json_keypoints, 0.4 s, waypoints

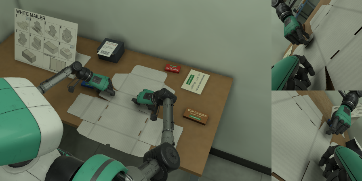R 589 -48 6, 23 13 -96, -2 99 13, 27, tips 16 17 107, 16 76 108, 6 43 74, -10 40 66, -21 39 60. L 585 160 7, 25 -14 -96, -2 99 -15, 27, tips 16 -17 107, 16 -76 108, 6 -43 74, -10 -40 66, -22 -39 60. Base. Camera -136 -429 1094, 56 33 -76, 44 -90 -6
{"right": {"points": [560.7, -63.5, 121.2, 589.1, -71.1, 2.5, 588.4, -24.2, 8.7], "thumb": [16.0, 17.5, 106.7], "index": [16.1, 76.5, 107.7], "middle": [5.9, 43.2, 73.9], "ring": [-9.7, 40.4, 66.3], "little": [-21.4, 39.3, 59.6]}, "left": {"points": [555.3, 176.5, 121.8, 584.8, 183.1, 3.2, 585.9, 136.2, 10.4], "thumb": [16.3, -17.5, 106.7], "index": [16.3, -76.3, 107.7], "middle": [6.1, -43.5, 74.4], "ring": [-9.9, -40.3, 65.9], "little": [-21.6, -39.3, 59.7]}, "base": [0.0, 0.0, 0.000]}

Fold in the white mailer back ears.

{"right": {"points": [560.7, -66.3, 116.7, 589.1, -75.3, -2.3, 588.3, -25.1, 4.5], "thumb": [17.0, 12.9, 106.5], "index": [16.0, 76.3, 107.7], "middle": [5.9, 43.1, 73.8], "little": [-21.1, 38.7, 58.9]}, "left": {"points": [556.3, 164.8, 134.5, 585.8, 171.6, 15.9, 586.8, 124.7, 23.0], "thumb": [16.3, -17.6, 106.7], "index": [16.1, -76.0, 107.2], "middle": [6.1, -43.7, 73.7], "little": [-21.4, -39.3, 59.8]}, "base": [-0.1, 0.1, 0.000]}
